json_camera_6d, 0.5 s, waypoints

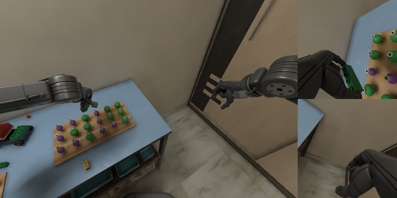R 270 9 438, 1 70 72, -17 -70 69, 26, tips 13 13 105, 13 66 105, 5 37 62, -8 33 56, -18 33 50. L -281 22 513, -34 65 68, -3 72 -70, 40, tips 13 -4 105, 13 -74 105, 5 -37 52, -8 -35 47, -18 -35 43. Base. Head 0 46. Camera 525, 0 -69 -72
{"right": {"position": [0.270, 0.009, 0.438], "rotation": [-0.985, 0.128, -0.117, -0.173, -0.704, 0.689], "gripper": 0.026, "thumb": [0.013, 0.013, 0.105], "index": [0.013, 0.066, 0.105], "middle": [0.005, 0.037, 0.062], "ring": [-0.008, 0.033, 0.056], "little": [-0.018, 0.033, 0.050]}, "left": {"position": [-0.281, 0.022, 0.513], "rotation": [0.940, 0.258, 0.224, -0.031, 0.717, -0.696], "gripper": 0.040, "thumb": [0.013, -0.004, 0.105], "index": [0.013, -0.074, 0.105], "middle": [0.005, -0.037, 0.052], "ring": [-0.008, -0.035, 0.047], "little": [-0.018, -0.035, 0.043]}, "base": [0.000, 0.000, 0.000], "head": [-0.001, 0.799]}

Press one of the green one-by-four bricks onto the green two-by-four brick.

{"right": {"position": [0.268, 0.011, 0.433], "rotation": [-0.985, 0.131, -0.113, -0.173, -0.706, 0.687], "gripper": 0.025, "thumb": [0.013, 0.013, 0.105], "index": [0.013, 0.065, 0.105], "middle": [0.005, 0.037, 0.062], "ring": [-0.008, 0.034, 0.055], "little": [-0.018, 0.033, 0.050]}, "left": {"position": [-0.283, 0.025, 0.510], "rotation": [0.940, 0.265, 0.213, -0.046, 0.720, -0.692], "gripper": 0.025, "thumb": [0.014, -0.024, 0.103], "index": [0.015, -0.053, 0.103], "middle": [0.005, -0.037, 0.052], "ring": [-0.009, -0.035, 0.047], "little": [-0.018, -0.035, 0.042]}, "base": [-0.087, 0.072, -0.002], "head": [-0.013, 0.804]}
